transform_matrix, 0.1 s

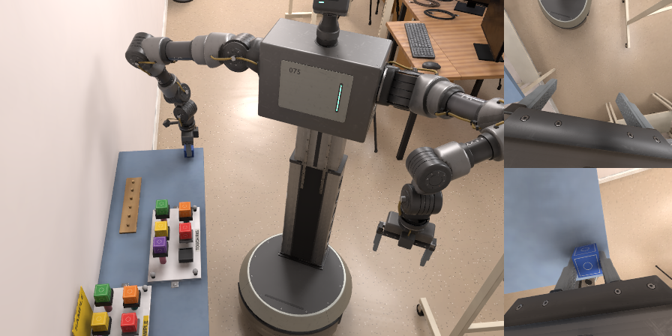R -7 -534 26, 0 0 -100, -89 -46 0, 39. L 465 351 371, 0 0 -100, 0 100 0, 110. Base. Camera 1271 253 1359, -67 -26 -70, -38 93 2
right matrix: 0.459 -0.888 0.005 -0.007 -0.889 -0.459 -0.002 -0.534 0.004 -0.003 -1.000 0.026; gripper: 0.039
left matrix: -1.000 0.000 0.000 0.465 0.000 1.000 0.000 0.351 0.000 0.000 -1.000 0.371; gripper: 0.110
base: 0.000 0.000 0.000

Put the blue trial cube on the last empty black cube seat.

right matrix: 0.459 -0.888 0.005 -0.004 -0.888 -0.459 -0.002 -0.533 0.004 -0.003 -1.000 0.040; gripper: 0.000
